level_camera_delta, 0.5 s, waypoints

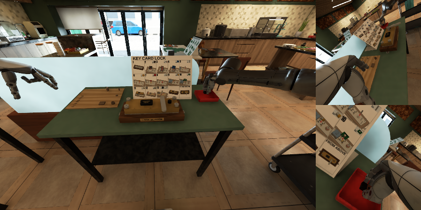R 348 383 651, 0 100 0, -5 0 100, 17, tips 16 34 134, 26 66 136, 7 68 135, -11 47 60. L -527 236 400, 0 100 0, -67 0 -74, 104, tips 9 11 133, 26 -112 135, 7 -113 135, -11 -43 71. Base. Camera 441, 0 62 79, 100 0 0

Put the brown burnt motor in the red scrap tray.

R499534500500500500485t502515496i498491497m499495498r500499500 L500500500t501500500i500500500m500501500r500500500 B500500500
